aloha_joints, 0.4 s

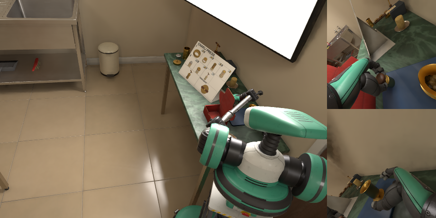R joints 24 -3 -13 89 -12 -21 95, 684 -51 828, 67 72 -19, 73 -68 0, 76, tips 15 1 124, 23 92 126, 6 92 125, -10 40 66, -22 39 60. L joints 69 0 -35 57 -6 -96 70, 694 119 831, 0 0 -100, -68 -73 0, 21, tips 15 -28 124, 24 -63 125, 6 -65 125, -10 -40 66, -22 -39 60. Torso joints 181. Base. Camera -661 261 1920, 70 19 -68, 34 -94 10
[1.206, -0.005, -0.610, 1.002, -0.110, -1.680, 1.222, 0.21, 0.015, -0.028, 0.124, 0.024, -0.063, 0.125, 0.006, -0.065, 0.125, -0.010, -0.040, 0.066, -0.022, -0.039, 0.060, 0.413, -0.057, -0.231, 1.560, -0.215, -0.365, 1.663, 0.79, 0.015, 0.001, 0.124, 0.023, 0.092, 0.126, 0.006, 0.092, 0.125, -0.010, 0.040, 0.066, -0.022, 0.039, 0.060, 0.181, 0.000, 0.000, 0.000]

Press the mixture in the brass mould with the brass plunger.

[1.265, -0.009, -0.588, 1.027, -0.102, -1.753, 1.179, 0.04, 0.016, -0.040, 0.121, 0.023, -0.056, 0.123, 0.006, -0.058, 0.122, -0.010, -0.040, 0.061, -0.020, -0.039, 0.056, 0.412, -0.057, -0.232, 1.563, -0.214, -0.366, 1.663, 0.79, 0.015, 0.001, 0.124, 0.023, 0.093, 0.125, 0.006, 0.092, 0.125, -0.010, 0.040, 0.066, -0.021, 0.039, 0.059, 0.181, 0.000, 0.000, 0.000]
